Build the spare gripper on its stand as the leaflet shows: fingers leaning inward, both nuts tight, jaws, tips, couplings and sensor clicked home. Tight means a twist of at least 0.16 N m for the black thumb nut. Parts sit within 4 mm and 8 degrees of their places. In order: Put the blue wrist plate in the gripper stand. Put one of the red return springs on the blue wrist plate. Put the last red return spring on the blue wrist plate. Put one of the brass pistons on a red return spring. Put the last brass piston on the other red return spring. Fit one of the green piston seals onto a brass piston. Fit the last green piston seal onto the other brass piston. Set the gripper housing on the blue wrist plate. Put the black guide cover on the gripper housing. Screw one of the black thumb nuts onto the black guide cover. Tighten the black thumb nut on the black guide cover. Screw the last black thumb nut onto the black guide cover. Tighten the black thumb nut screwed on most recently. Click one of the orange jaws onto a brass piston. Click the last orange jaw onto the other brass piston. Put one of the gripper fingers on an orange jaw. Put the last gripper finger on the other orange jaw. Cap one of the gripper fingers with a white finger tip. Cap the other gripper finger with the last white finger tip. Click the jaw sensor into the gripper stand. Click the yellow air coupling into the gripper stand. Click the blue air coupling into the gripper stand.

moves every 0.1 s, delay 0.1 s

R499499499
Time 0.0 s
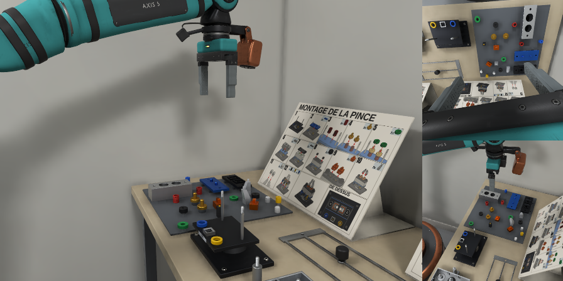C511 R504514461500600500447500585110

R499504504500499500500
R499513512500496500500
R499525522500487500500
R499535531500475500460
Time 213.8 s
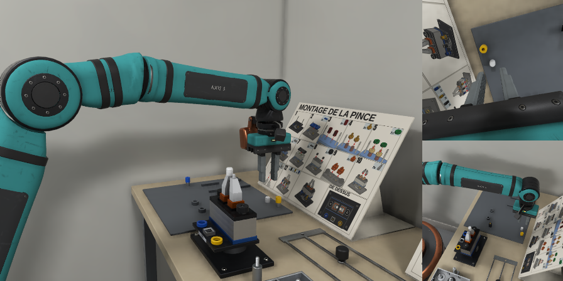C511 R540574475500600500407500463027

hold
hold
R500508499
R500518499
R500528499
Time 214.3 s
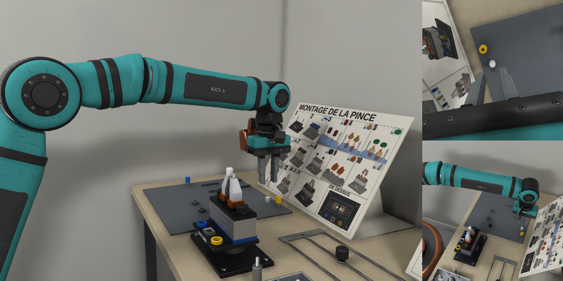C511 R540576475500600500407500463027

R500532500
R499528500
R499521499
R499511499
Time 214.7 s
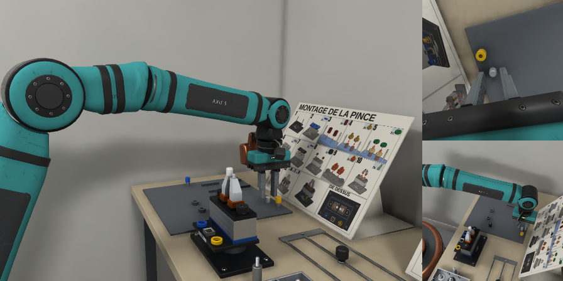C511 R540586476500600500407500463027

hold
hold
hold
R499499500500500500473
hold
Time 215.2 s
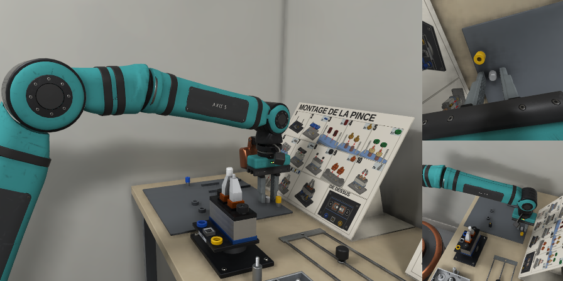C511 R540588475500600500407500463027

hold
hold
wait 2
R498489496
R496479490
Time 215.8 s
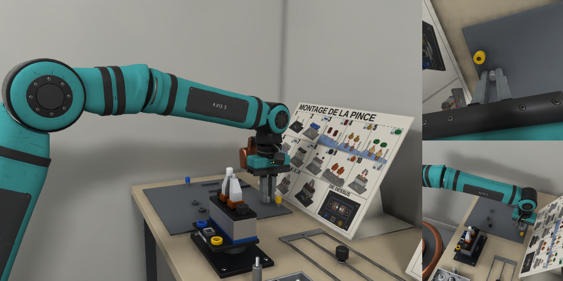C511 R540588476500600500407500463012

R491467478
R485461466
R481460456
R478460451
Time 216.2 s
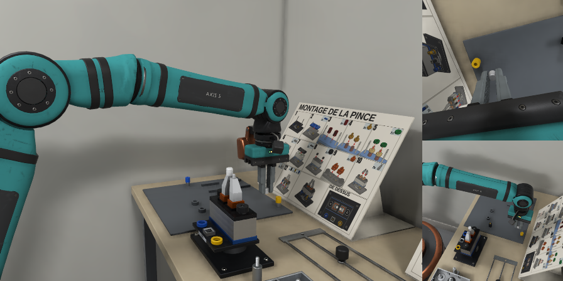C511 R537578468500600501407500463012

R478462449
R477463448
R477463448
R477463448
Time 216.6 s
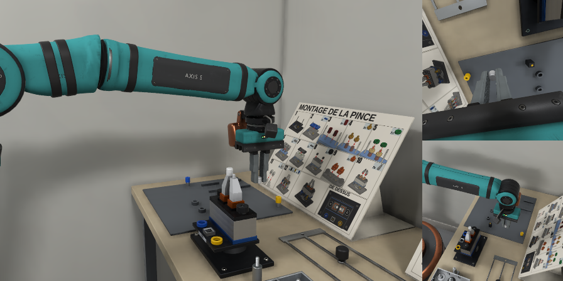C511 R529565450500600501407500463012

R477463449
R478462449
R477463448
R477464448
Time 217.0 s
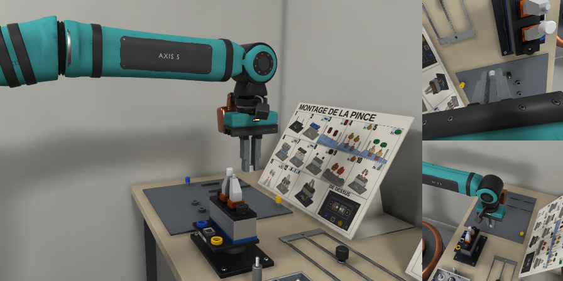C511 R523554435500600501407501463012

R477468447
R477474448
R481488458
R487502471
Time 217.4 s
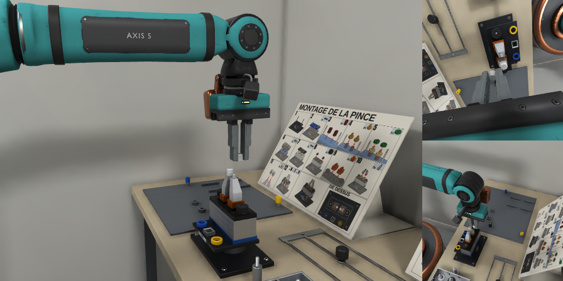C511 R514542415500600501407500463012

R493510485
R497509494
R498505499
hold
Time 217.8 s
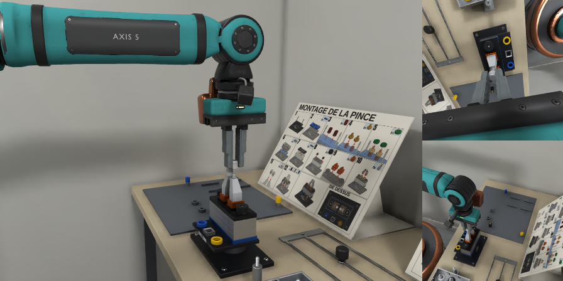C511 R512545410500600500407500463012

R499501500
hold
hold
hold
R499503500
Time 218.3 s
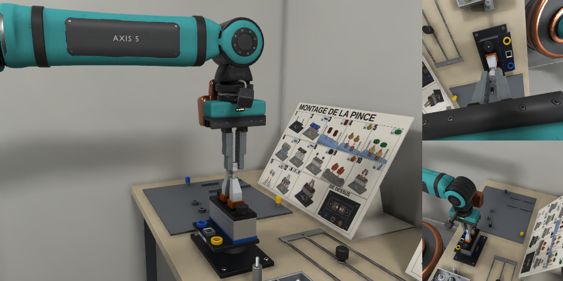C511 R512546410500600500407500463012

R499506499
R499509499
R499508499
R499508500
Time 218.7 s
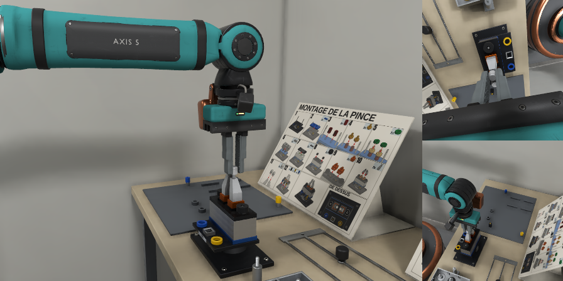C511 R512548409500600500407500463012

R499507500
hold
hold
R499499500
R499497500
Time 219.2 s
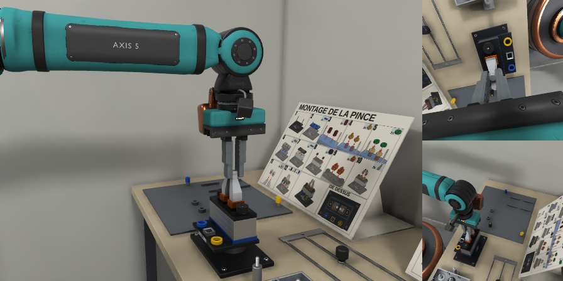C511 R512550410500600500407500463012

hold
hold
R499497499
hold
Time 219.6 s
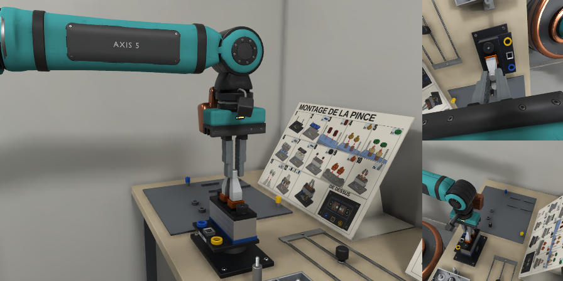C511 R512550410500600500407500463012

hold
hold
R499500500
R499501500
R499502500
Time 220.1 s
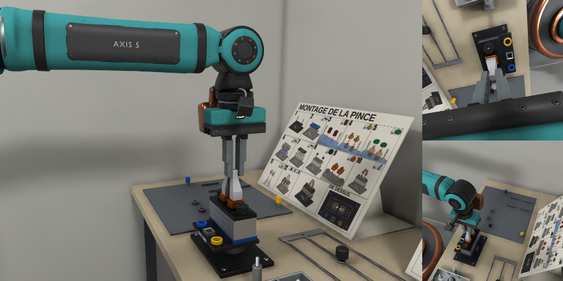C511 R512549409500600500407500463012

R499500500500499500515
R499499500500499500509
hold
hold
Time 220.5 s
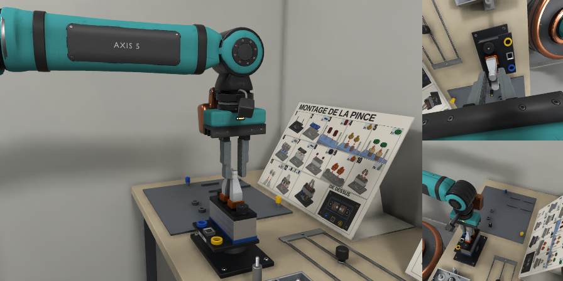C511 R512550410500600500408500462021

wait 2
R498488500
R498479503
R496476519500501500500
R494483537500502500505
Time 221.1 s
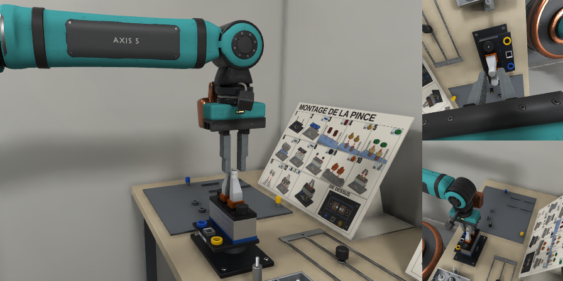C511 R512546410500600500407500462021

R492496552500503500500
R491509557500503500500
R491519558500503500500
R491527556500503500500
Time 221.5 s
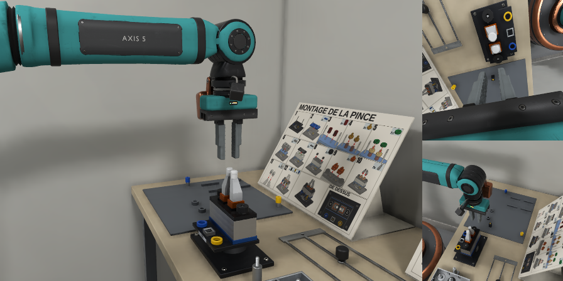C511 R510545427500600500406500465027

R491535551501504500500
R492542545501504500500
R494549535501503500500
R496552526501503500500
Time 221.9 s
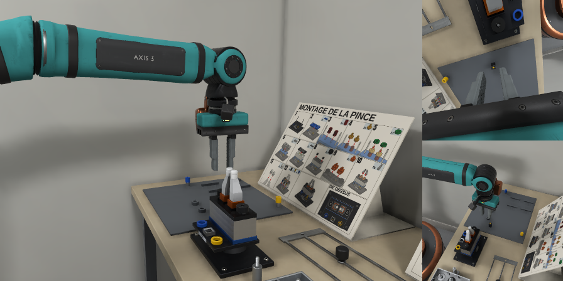C511 R507558444500600499405499469026

R497545515
R497535507
R498520502
hold
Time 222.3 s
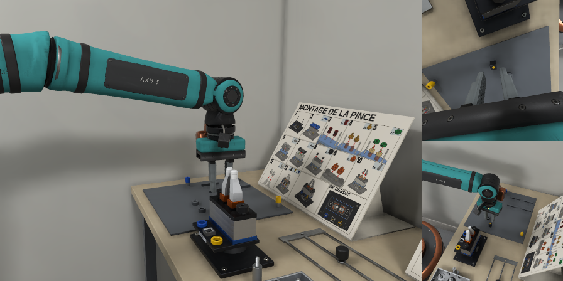C511 R507572450500600500404500471026

hold
hold
hold
R500513500
R500525499
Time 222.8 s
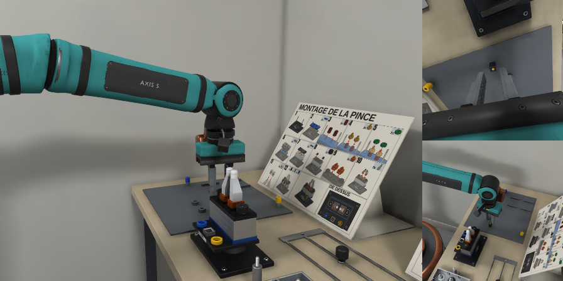C511 R506574450500600500404500471026

R499532499
R499527499
R499517499
R499507500500500499500
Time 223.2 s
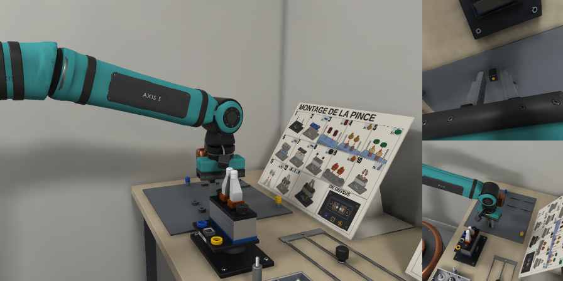C511 R506584450500600500404500471026

hold
hold
hold
R500499499500500500473
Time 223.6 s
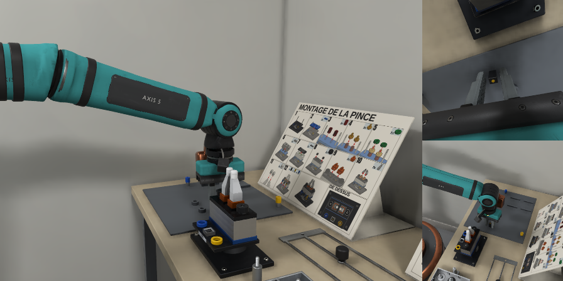C511 R506585450500600500404500471026

hold
hold
hold
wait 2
R499487499500501500500
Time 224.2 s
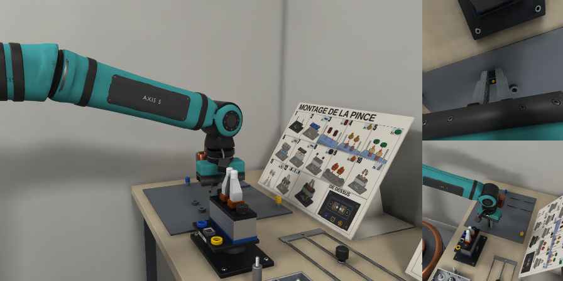C511 R506585450500600500404500471013

R499474497500504500500
R497457491500514500500
R496446483500524500500
R494442473500535500500
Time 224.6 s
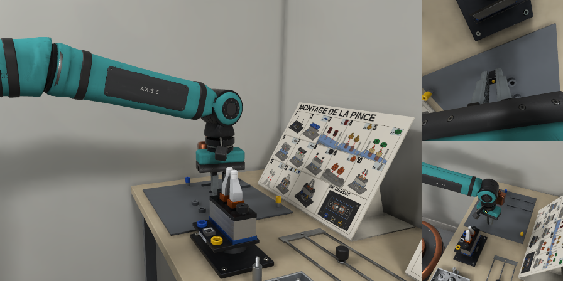C511 R506576448500600500402500481013

R493443464500542500500
R491448455500547500500
R490454449499548500500
R489461443499548500500
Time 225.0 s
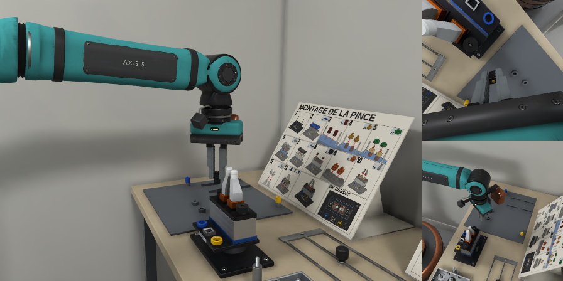C511 R504557436500600501405500530013

R488471440499547500500
R488490440499547500500
R488511444499545500500
R491535458499537500500
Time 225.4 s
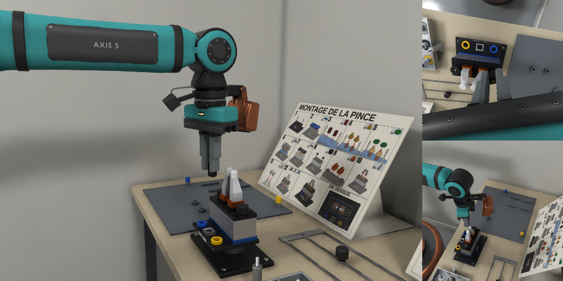C511 R500549416500600500436500577013

R494550474499526500500
R497551488499514500500
R499542495
R499526498500502499500
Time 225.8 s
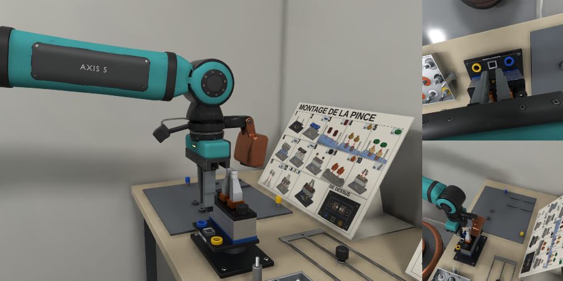C511 R498565407499600500462500592013

R499515500
hold
R499503500
hold
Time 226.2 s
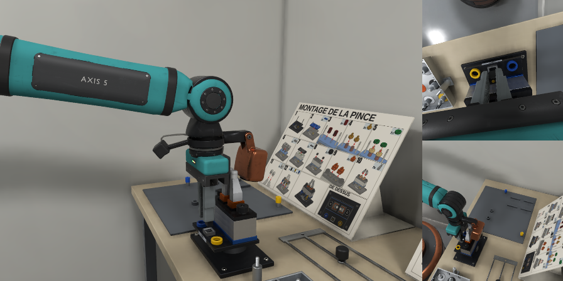C511 R498571407500600500463500593013

hold
hold
R499503500
R498507500500500501500
R498509500
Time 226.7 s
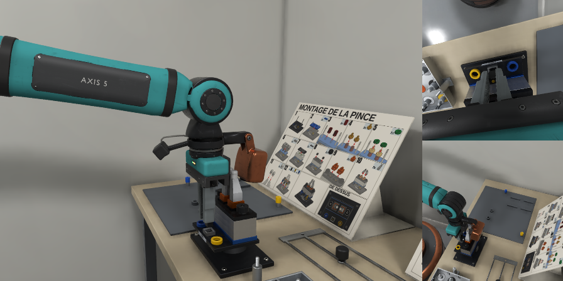C511 R498571407500600500462500593013

R499509500
R499507500
R499507500
R499505500
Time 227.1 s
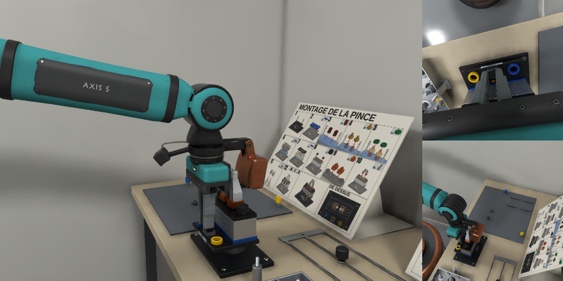C511 R498574407499600500463500593013

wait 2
R499500500
R499498500
R499497500
hold
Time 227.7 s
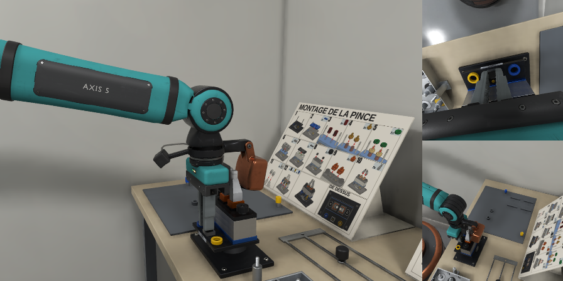C511 R498575407500600500462500593013

hold
R499497500500500500514
R499497500500500500509
hold
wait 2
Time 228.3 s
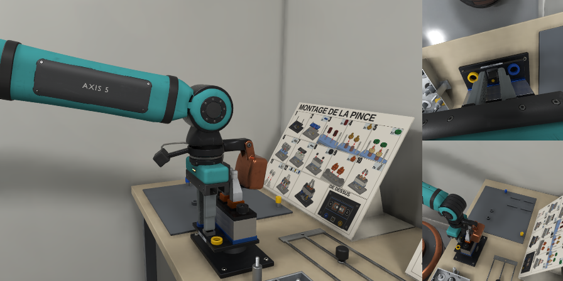C511 R498574407500600500462500593022

hold
R499487499
R499473500
R499455500500501500500
R501443502500502500500
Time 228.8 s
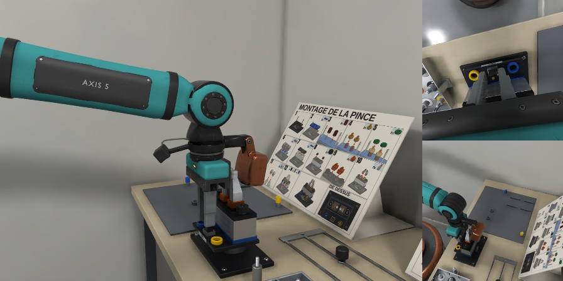C511 R498573407499600500462500593022

R506437509500506500500
R512439517500511500506
R522449529500517500500
R530461538500521500500
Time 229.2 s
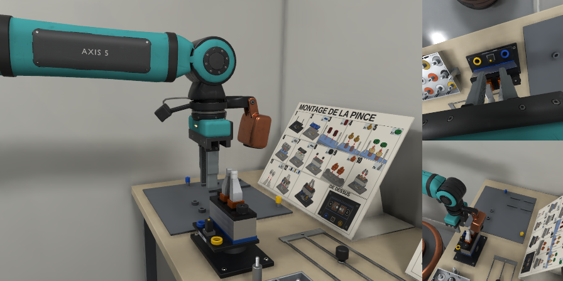C511 R500554408500600500466500594025

R537477547500523500500
R540490551500524500500
R541502553500524500500
R541509553500524500500
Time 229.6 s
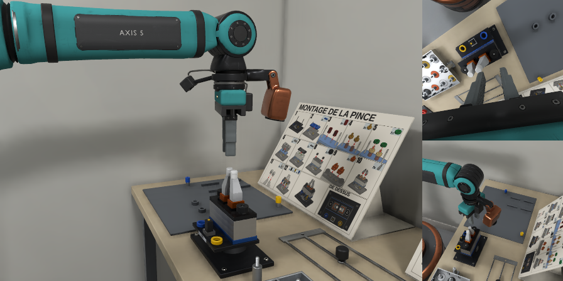C511 R512541424500600500494500600028

R540515553500524500500
R539519552501524500500
R538523550501524500500
R538526548501524500500
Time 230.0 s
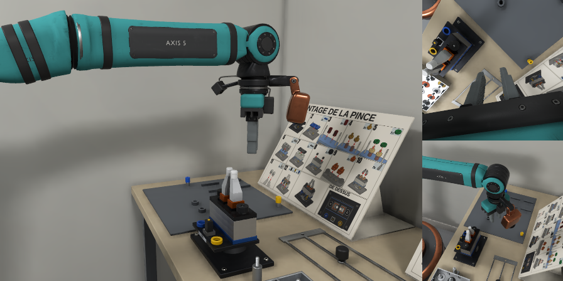C511 R526545442500600499522501597028

R536531547500524499500
R534537544500523499500
R529544538500519499500
R523548530501515500500
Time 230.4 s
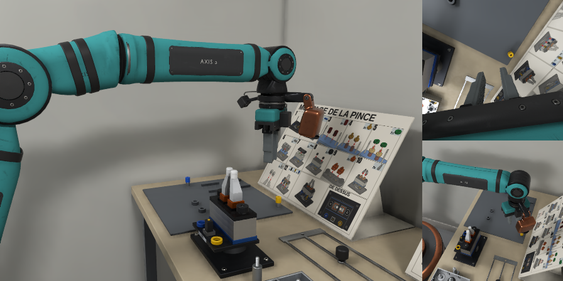C511 R539556458500600499549501587028

R515545519501510500500
R508536510
R502521504
R500509501
